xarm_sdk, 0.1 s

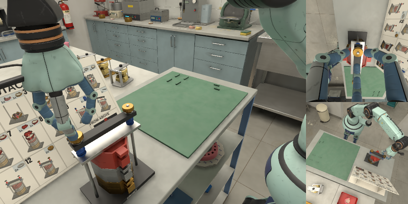R 363 490 253, 0 0 -100, 88 -47 0, 38, tips 0 -27 147, 23 13 147, -23 13 147. Base. Camera 49 588 476, 59 -61 -53, -74 -67 -5
arm.set_servo_cartesian([362.9, 489.5, 253.4, -179.9, -0.2, 61.7])
arm.set_gripper_position(227)
arm.move_thumb(0.0, -27.2, 146.7)
arm.move_index(23.3, 13.5, 146.9)
arm.move_middle(-23.4, 13.2, 146.9)
base.move(0.0, 0.0, 0.0)

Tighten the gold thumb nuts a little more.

arm.set_servo_cartesian([364.3, 489.6, 248.4, -179.9, -0.1, 61.5])
arm.set_gripper_position(229)
arm.move_thumb(0.0, -27.3, 146.7)
arm.move_index(23.4, 13.5, 146.9)
arm.move_middle(-23.7, 13.3, 147.0)
base.move(0.0, -0.1, 0.0)
